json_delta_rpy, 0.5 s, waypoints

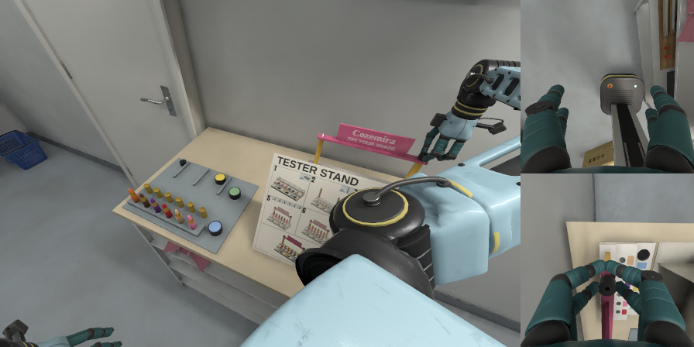R 11 -745 220, 0 -1 -100, -29 96 -1, 0, tips 19 -9 127, 19 4 125, -19 18 131, -19 -18 131. L 382 149 62, 0 0 -100, 0 -100 0, 112, tips 19 66 131, 19 -66 131, -19 -66 131, -19 66 131. Base. Head -50 45. Camera 103 -65 607, 45 -55 -70, -77 -64 0

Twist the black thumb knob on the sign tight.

{"right": {"position": {"x": 7.0, "y": 20.2, "z": 0.1}, "rotation": {"roll": 0.0, "pitch": -0.3, "yaw": -68.8}, "grip": 0.14, "thumb": {"thumb_x": 0.0, "thumb_y": -7.4, "thumb_z": 3.4}, "index": {"index_x": 0.0, "index_y": 12.4, "index_z": 5.5}, "middle": {"middle_x": 0.0, "middle_y": -2.9, "middle_z": 0.0}, "ring": {"ring_x": 0.0, "ring_y": 1.9, "ring_z": 0.0}}, "left": {"position": {"x": 0.3, "y": -0.1, "z": -0.2}, "rotation": {"roll": 0.0, "pitch": 0.1, "yaw": 0.0}}, "base": {"forward": 0.1, "left": 0.1, "turn_left": 0.0}}
